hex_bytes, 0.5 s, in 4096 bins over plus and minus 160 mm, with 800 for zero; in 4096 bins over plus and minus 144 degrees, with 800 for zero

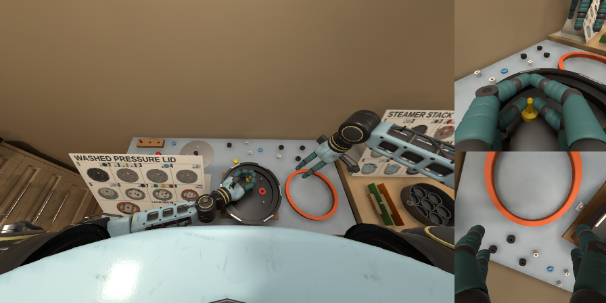R 335 526 246, 0 100 0, -88 0 -48, 112, tips 19 -66 131, 19 66 131, -19 66 131, -19 -66 131. L 94 579 217, 73 30 61, 64 -1 -77, 0, tips 19 5 130, 19 -6 130, -19 -10 131, -19 10 131. Base. Head 0 60. Camera 680, 0 87 50, 100 0 0

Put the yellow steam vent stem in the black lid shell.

7FD7FD8028008008000008008008008008008008008008008008008008928057D4800800800E2680092684C8006A787F8006CC87080093C870800800800800800
